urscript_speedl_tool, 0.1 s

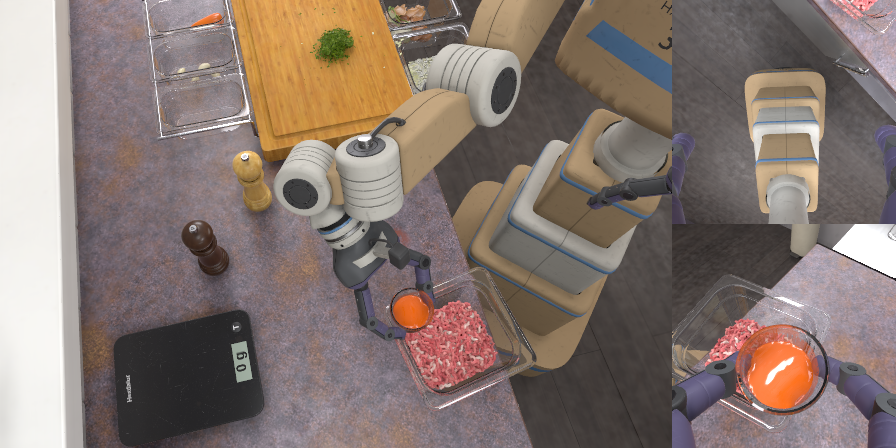R 97 675 168, 55 67 -50, -67 0 -74, 43, tips 0 -31 146, 0 28 146. L 384 575 245, 0 100 0, -85 0 53, 126, tips 0 75 146, 0 -74 147. Camera 1763, 0 92 40, 100 0 0

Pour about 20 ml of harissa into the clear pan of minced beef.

speedl(in_tool([-0.114, 0.095, -0.115, -0.52, -0.04, 0.48]), a=5) # right
rq_move(199) # right
set_thumb([0.000, 0.000, 0.000]) # right
set_index([0.000, 0.000, 0.000]) # right
speedl(in_tool([0.000, 0.000, 0.000, 0.00, 0.00, 0.00]), a=5) # left
rq_move(0) # left
set_thumb([0.000, 0.000, 0.000]) # left
set_index([0.000, 0.000, 0.000]) # left
